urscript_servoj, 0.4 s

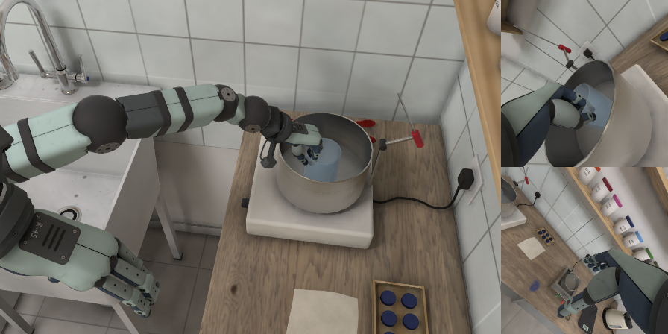R joints 159 -15 60 55 77 -47 -22, 469 63 529, 0 0 -100, 100 0 0, 81, tips 13 -10 103, 18 89 104, 3 90 105, -11 90 102. L joints 105 25 -32 40 -25 -12 18, 673 548 175, 15 6 -99, -92 -37 -16, 0, tips 13 -32 104, 18 -44 106, 3 -43 104, -10 -46 103. Torso joints 809. Camera 650 -110 958, -10 62 -78, 99 15 -1
servoj([2.7778, -0.2680, 1.0438, 0.9640, 1.3363, -0.8230, -0.3885]) # right
rq_move(0) # right
set_thumb([0.013, -0.010, 0.103]) # right
set_index([0.018, 0.089, 0.104]) # right
set_middle([0.003, 0.090, 0.105]) # right
set_ring([-0.011, 0.090, 0.102]) # right
servoj([1.8358, 0.4450, -0.5623, 0.7005, -0.4386, -0.2160, 0.3072]) # left
rq_move(255) # left
set_thumb([0.013, -0.032, 0.104]) # left
set_index([0.018, -0.044, 0.106]) # left
set_middle([0.003, -0.043, 0.104]) # left
set_ring([-0.010, -0.046, 0.103]) # left
set_torso([0.809])

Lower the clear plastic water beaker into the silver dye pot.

servoj([1.8135, 0.4510, -0.5527, 0.6863, -0.4339, -0.2085, 0.3074]) # left
rq_move(253) # left
set_thumb([0.010, -0.055, 0.094]) # left
set_index([0.016, -0.031, 0.100]) # left
set_middle([0.004, -0.039, 0.102]) # left
set_ring([-0.010, -0.041, 0.101]) # left
